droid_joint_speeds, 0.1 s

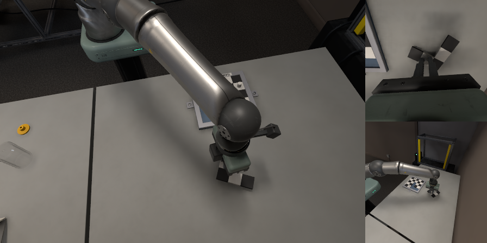R joints -24 66 11 39 -10 75 -65, 681 329 882, 0 0 -100, 99 10 0, 11. Torso joints 493. Camera 857 225 1447, -49 2 -87, 17 98 -8

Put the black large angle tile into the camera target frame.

[-0.01, -0.06, 0.00, -0.05, 0.01, 0.12, 0.00, 1.00, -0.001]
